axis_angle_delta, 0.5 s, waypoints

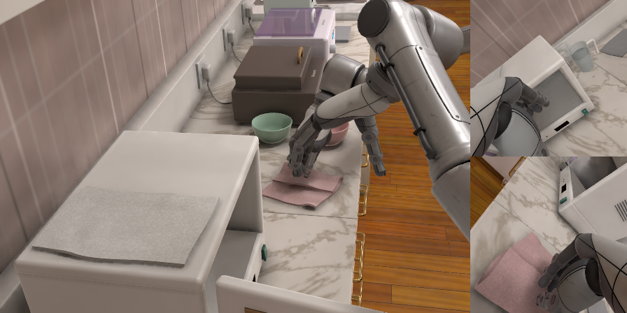R 613 -111 39, 27 -9 -96, 30 95 0, 7, tips 17 39 134, 24 62 136, 6 62 135, -11 63 131. L 514 253 273, 0 0 -100, -100 0 0, 104, tips 9 10 133, 25 -112 135, 6 -113 135, -11 -113 131. Camera 469 1031 740, 23 -84 -50, -97 -22 -7

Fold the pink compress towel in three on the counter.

right position: 1.8 5.4 1.2; rotation: 0.24 0.97 -0.03 12.0; gripper: 4.2; thumb: -0.3 -1.8 0.0; index: 0.0 1.9 0.0; middle: 0.0 1.9 0.0; ring: 0.0 1.9 0.0
left position: 0.1 0.0 -0.1
